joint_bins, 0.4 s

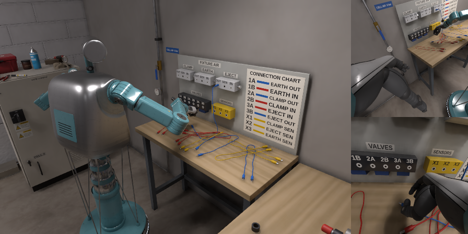R joints 36 53 -45 107 19 -56 102, 571 -282 97, 38 43 -82, 77 -63 3, 8, tips 18 31 107, 18 63 108, 6 43 74. L joints -20 54 49 128 101 -87 1, 307 350 230, -17 -38 -91, -91 42 0, 96, tips 15 12 123, 21 -106 124, 4 -106 125. Torso joints 317. Base. Camera -716 -1128 790, 73 55 -41, 58 -81 -6

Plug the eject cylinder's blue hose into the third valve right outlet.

104 104 172 106 134 131 89 20 128 128 128 128 128 128 128 128 128 128 128 128 128 128 128 128 255 128 128 128 128 128 128 128 128 128 127 128 128 128
